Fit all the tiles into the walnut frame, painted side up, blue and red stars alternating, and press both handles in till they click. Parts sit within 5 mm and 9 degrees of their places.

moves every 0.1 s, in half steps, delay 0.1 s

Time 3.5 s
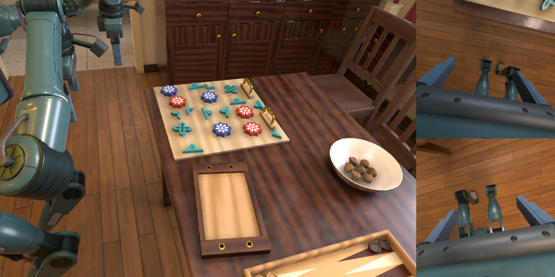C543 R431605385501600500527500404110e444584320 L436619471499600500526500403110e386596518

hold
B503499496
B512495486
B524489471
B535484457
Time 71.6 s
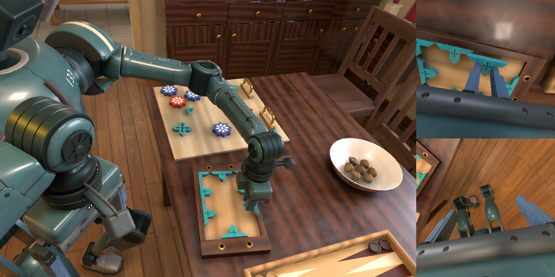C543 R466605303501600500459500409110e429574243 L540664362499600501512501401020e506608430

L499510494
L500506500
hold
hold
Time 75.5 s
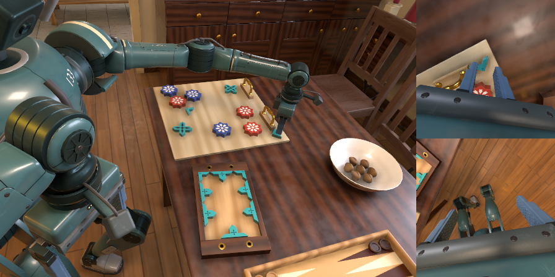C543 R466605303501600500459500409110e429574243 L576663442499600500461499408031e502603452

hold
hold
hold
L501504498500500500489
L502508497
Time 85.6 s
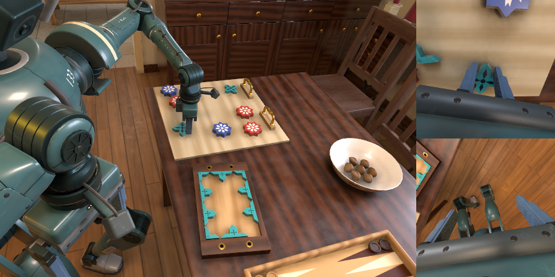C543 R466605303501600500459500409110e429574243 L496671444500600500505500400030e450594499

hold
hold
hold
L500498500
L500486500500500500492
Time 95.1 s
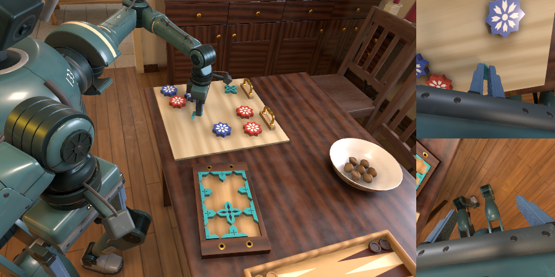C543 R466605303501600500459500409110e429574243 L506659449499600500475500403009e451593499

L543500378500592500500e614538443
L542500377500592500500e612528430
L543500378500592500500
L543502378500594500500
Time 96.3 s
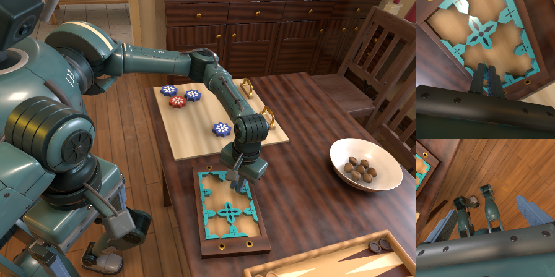C543 R466605303501600500459500409110e429574243 L533659370499600501429499570009e506606439

L536512403498574499500e503496393
L528518423498558499500
L520522449498540499500
L514520470498524499500
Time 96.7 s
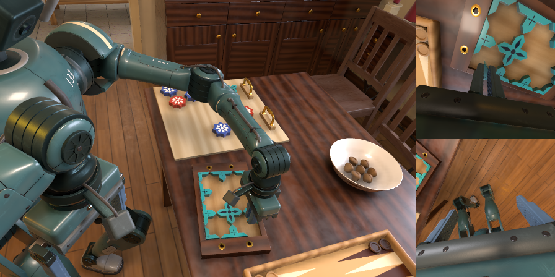C543 R466605303500600500459500409110e429574243 L540661348499600501476499597009e507605415

L508516486498512499500
L504512495
hold
hold
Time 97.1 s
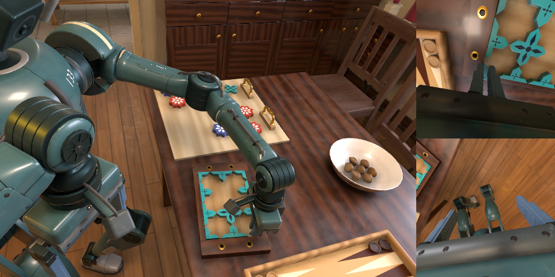C543 R466605303501600500459500409110e429574243 L542665344499600501488499599009e506606410

hold
L502504501
L499508502
L499514502
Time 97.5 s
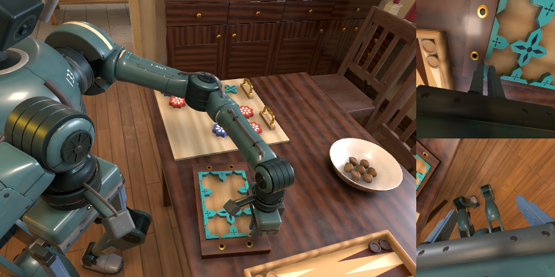C543 R466605303501600500459500409110e429574243 L542665344500600500488500599009e506606410

L500516500
L501514498
L501508498
hold
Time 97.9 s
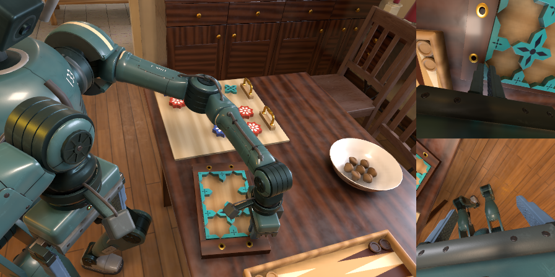C543 R466605303500600500459500409110e429574243 L542668344500600500488500599009e505608410

hold
L500500500
hold
L500500500500500500511
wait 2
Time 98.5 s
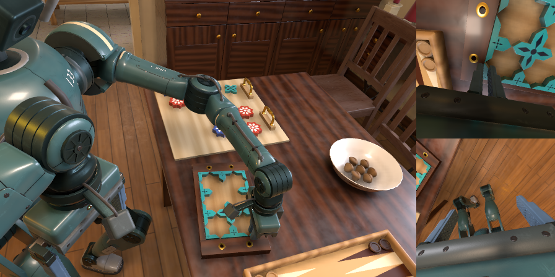C543 R466605303501600500459500409110e429574243 L542669344500600500488500599015e505608409

hold
L500498500
L500488500
L500476503
L499466517500498500500
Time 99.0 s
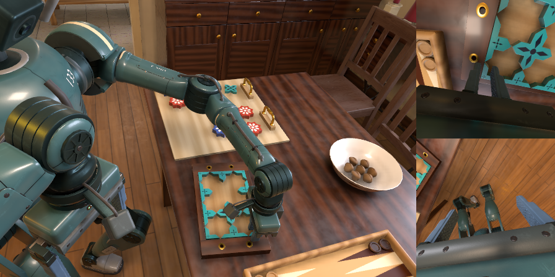C543 R466605303500600500459500409110e429574243 L542668344500600500488500599020e505608409

L498464534500496500500
L498470560500494500500
L495480583500490500500e506488589
L495490606500488500500
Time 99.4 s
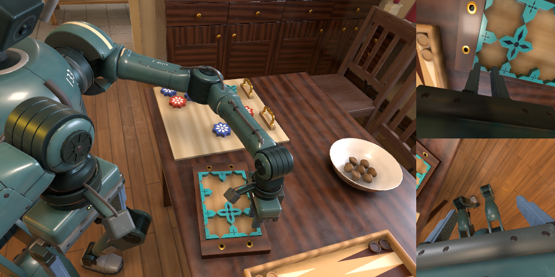C543 R466605303501600500459500409110e429574243 L542661351500600500485500599020e507605418

L494496620502486501500
L493500627500486503500
L490500628499486502500
L492502629500486500500
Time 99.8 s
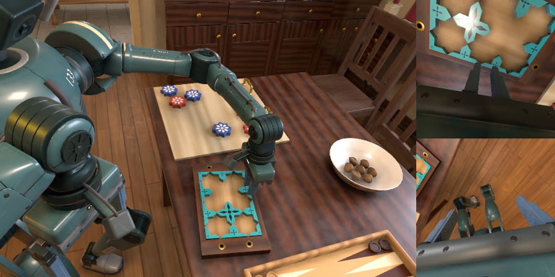C543 R466605303500600500459500409110e429574243 L541659376500600500476500597020e505604442

L493500627502486501500e456492600
L493500627502486501500e451486594
L493500627502486501500e445486589
L492502626502486501500
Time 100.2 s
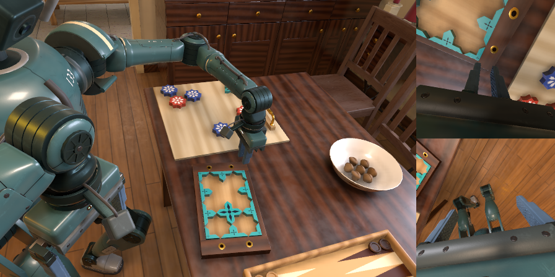C543 R466605303500600500459500409110e429574243 L539659404500600500465500594020e495603465

L494500626500486500500
L493500627500486500500
L493500627502486501500
L493500625502486501500
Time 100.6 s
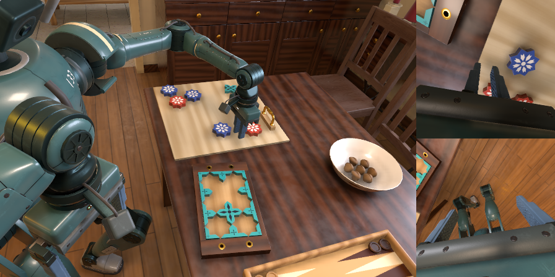C543 R466605303501600500459500409110e429574243 L538659431500600500456500590020e482601482

L493500627500486500500
L493500627500486500500
L493500627500484500500
L493500627500484500500
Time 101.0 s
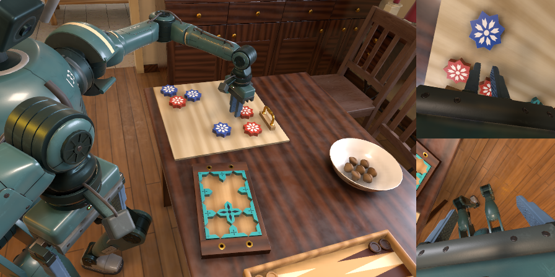C543 R466605303501600500459500409110e429574243 L536659459500600500446500584020e469599491

L493500627502486501500
L492500626502486501500
L492502622500486500500
L494508610501488498500
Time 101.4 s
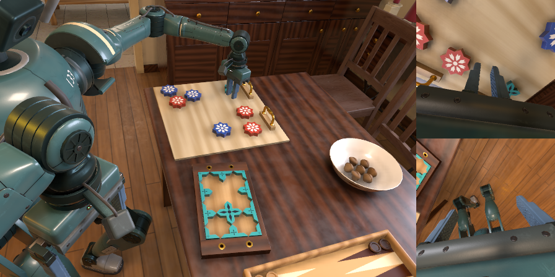C543 R466605303501600500459500409110e429574243 L535659486499600500437500578020e461597495

L496518592501490498500
L496522566503492500500
L497520539502496501500
L499512517
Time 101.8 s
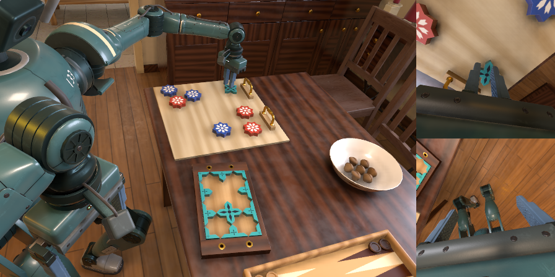C543 R466605303501600500459500409110e429574243 L534662506500600500431500573020e460598495

hold
hold
hold
hold
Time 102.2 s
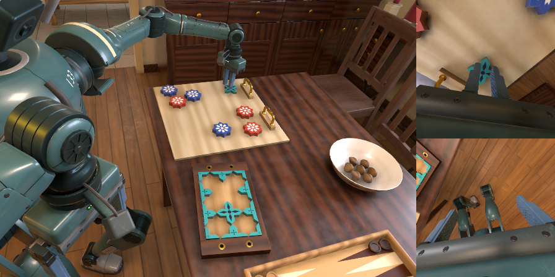C543 R466605303501600500459500409110e429574243 L534664509499600500431499572020e461598495

hold
L500502500500500500510
L502508501
L500518500
L501528498e503496500
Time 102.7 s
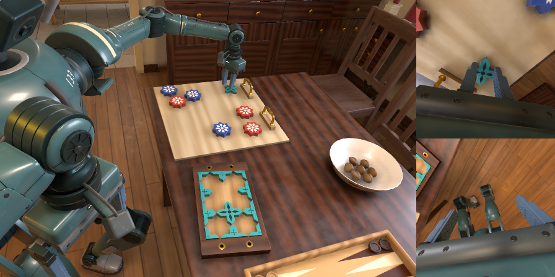C543 R466605303501600500459500409110e429574243 L534665509499600500431499572030e461598495

L500530500
L502526501
L499520502
hold
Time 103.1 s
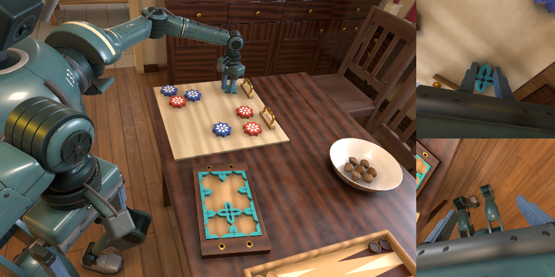C543 R466605303501600500459500409110e429574243 L534671509499600500431499572030e462598494

hold
hold
L500498500500500500484
hold
hold
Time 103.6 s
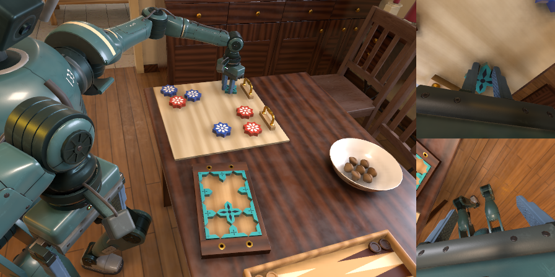C543 R466605303500600500459500409110e429574243 L534671509499600500431499572021e462599494

hold
L500494500
L500480500500500500492
L499468492
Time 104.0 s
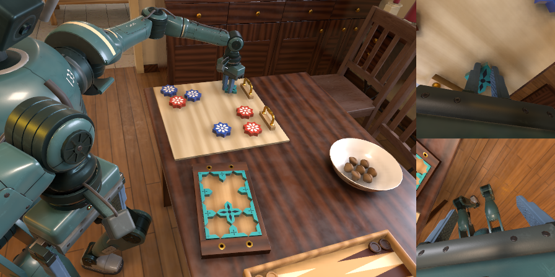C543 R466605303500600500459500409110e429574243 L534670509499600500431499573020e462598494

L497464478500502500500
L495464455500506500500
L493466428500510500500
L491474406500514500500
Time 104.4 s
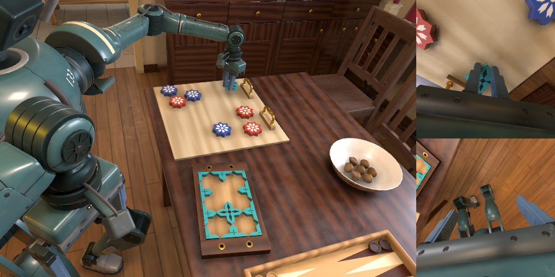C543 R466605303500600500459500409110e429574243 L533662502499600500433499575020e459597496

L488488386500516500500
L488498378499516502500
L487502375499518502500
L488500373497518500500
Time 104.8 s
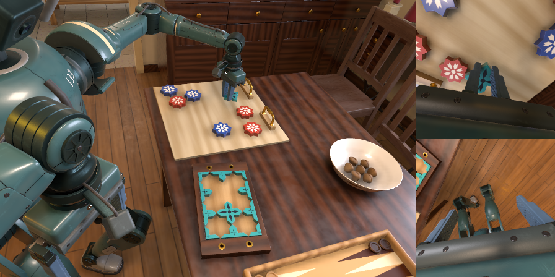C543 R466605303500600500459500409110e429574243 L530660477499600501443499582020e458596496

L488500373497518500500
L489500376500518500500
L487502375500516500500e551508474
L487502375500516500500
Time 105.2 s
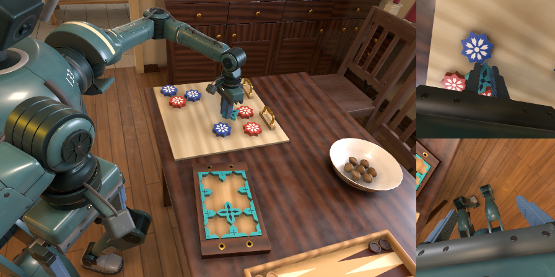C543 R466605303500600500459500409110e429574243 L528660450500600501454499589020e465598493

L489500376500518500500
L487500375499518502500
L487500375499518502500
L489500376500518500500
